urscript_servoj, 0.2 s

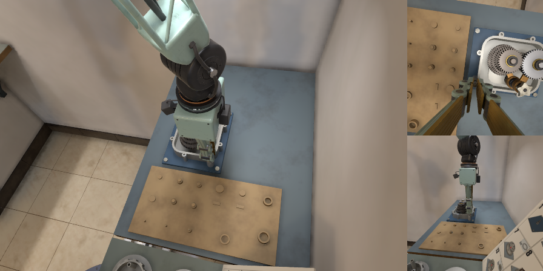R joints 37 38 121 0 21 -127, 545 -382 84, 0 0 -100, 100 0 0, 8. Torso joints 155. Camera 213 -510 733, 50 20 -84, 23 -97 -10
servoj([0.6389, 0.6638, 2.1205, 0.0001, 0.3597, -2.2084])
rq_move(243)
set_torso([0.155])

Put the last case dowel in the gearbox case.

servoj([0.6372, 0.6658, 2.1218, -0.0008, 0.3562, -2.2058])
rq_move(255)
